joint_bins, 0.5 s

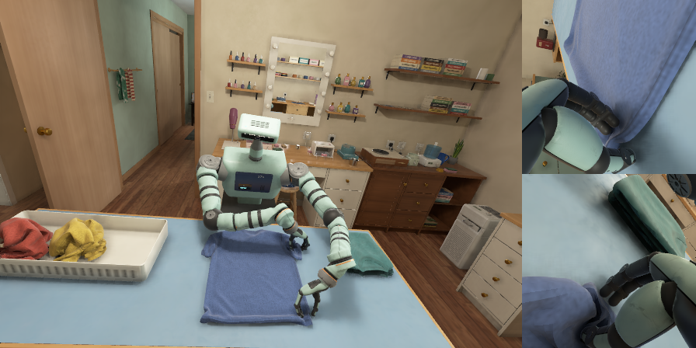R joints 83 7 -55 87 89 -84 20, 422 202 815, 0 0 -100, 0 100 0, 35, tips 12 16 105, 18 63 105, 3 63 105. L joints 78 41 -38 56 111 -76 -60, 727 171 814, 43 0 -90, 0 100 0, 26, tips 13 -20 105, 17 -58 105, 4 -59 106. Torso joints 129. Base. Camera 1221 -96 1514, -91 11 -41, 7 99 11

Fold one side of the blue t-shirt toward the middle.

128 128 128 127 128 128 128 0 130 151 120 127 113 123 128 119 126 128 128 128 127 128 128 127 32 128 121 126 128 132 127 128 132 127 128 128 128 128
